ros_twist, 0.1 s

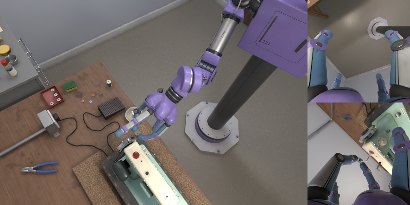R 799 -302 385, 73 -25 -64, 33 95 0, 16, tips 0 -18 179, 127 0 172, 0 18 179, -134 0 167. L 329 364 560, 0 0 -100, 0 -100 0, 195, tips 0 110 179, 110 0 179, 0 -110 179, -110 0 179. Camera 1045 -140 1174, -43 -21 -88, -55 83 7

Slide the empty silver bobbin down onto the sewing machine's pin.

right_twist: {linear: {x: 0.061, y: 0.005, z: 0.001}, angular: {x: 0.00, y: 0.00, z: 0.00}}
right_gripper: {position: 0.001}
right_thumb: {thumb_x: 0.000, thumb_y: 0.000, thumb_z: 0.000}
right_index: {index_x: 0.000, index_y: 0.000, index_z: 0.000}
right_middle: {middle_x: 0.000, middle_y: 0.000, middle_z: 0.000}
right_ring: {ring_x: 0.000, ring_y: 0.000, ring_z: 0.000}
left_twist: {linear: {x: 0.000, y: 0.000, z: 0.000}, angular: {x: 0.00, y: 0.00, z: 0.00}}
left_gripper: {position: 0.195}
left_thumb: {thumb_x: 0.000, thumb_y: 0.000, thumb_z: 0.000}
left_index: {index_x: 0.000, index_y: 0.000, index_z: 0.000}
left_middle: {middle_x: 0.000, middle_y: 0.000, middle_z: 0.000}
left_ring: {ring_x: 0.000, ring_y: 0.000, ring_z: 0.000}
